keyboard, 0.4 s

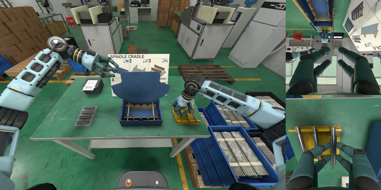R 227 493 325, 0 100 0, -100 0 -1, 10, tips 19 -13 130, 19 13 131, -19 13 131, -19 -13 130. L -142 259 406, 88 47 1, -2 1 100, 19, tips 19 20 131, 19 -16 131, -19 -15 131, -19 19 131. Base. Head 0 47. Camera 551, 0 73 68, 100 0 0

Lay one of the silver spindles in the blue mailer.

R> a74 r32 j2 x10 L> f1 x1
